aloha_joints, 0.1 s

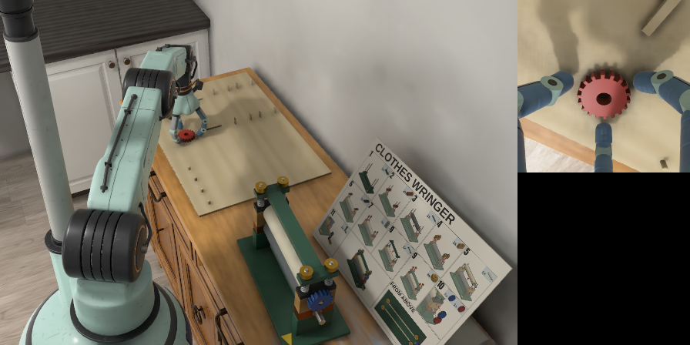R joints -61 73 40 -4 65 145, 336 611 28, 0 0 -100, 12 -99 0, 62, tips 0 -40 147, 34 20 147, -34 19 147. Torso joints 322. Base. Camera -47 -679 1061, 32 67 -67, 90 -43 1
[-1.059, 1.269, 0.699, -0.069, 1.143, 2.533, 0.44, 0.000, -0.040, 0.147, 0.034, 0.020, 0.147, -0.034, 0.019, 0.147, 0.322, 0.000, 0.000, 0.000]

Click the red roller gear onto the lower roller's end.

[-1.057, 1.283, 0.689, -0.069, 1.137, 2.532, 0.34, 0.000, -0.030, 0.147, 0.025, 0.015, 0.147, -0.026, 0.015, 0.147, 0.322, 0.000, 0.000, 0.000]
